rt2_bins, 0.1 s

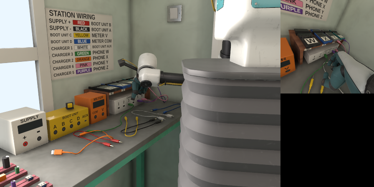R 356 -445 92, 29 -7 -95, 10 -99 10, 13, tips 17 27 107, 17 67 108, 6 44 74, -10 40 66, -22 39 60. Base. Camera 169 585 361, 14 -96 -23, -99 -14 0

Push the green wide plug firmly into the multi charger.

0 128 114 125 127 128 107 222 128 128 128 128 128 128 128 128 128 128 128 128 128 128 128 128 128 128
